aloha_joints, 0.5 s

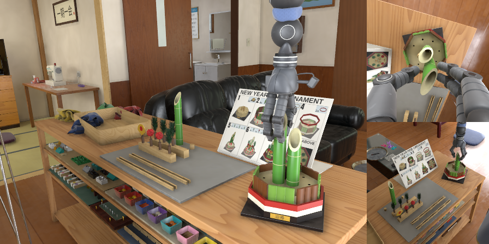R joints 96 60 -123 92 -62 2 -66, 722 -561 227, -1 1 -100, -99 -12 1, 40, tips 0 -31 177, 15 32 178, -15 31 178. Torso joints 932. Camera -20 -967 476, 66 71 -25, 73 -69 -4
[1.669, 1.054, -2.140, 1.599, -1.091, 0.043, -1.153, 0.27, 0.000, -0.031, 0.177, 0.015, 0.032, 0.178, -0.015, 0.031, 0.178, 0.932]

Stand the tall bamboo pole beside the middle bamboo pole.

[1.701, 1.068, -2.127, 1.620, -1.130, 0.048, -1.148, 0.28, 0.000, -0.033, 0.177, 0.015, 0.032, 0.179, -0.015, 0.032, 0.178, 0.932]
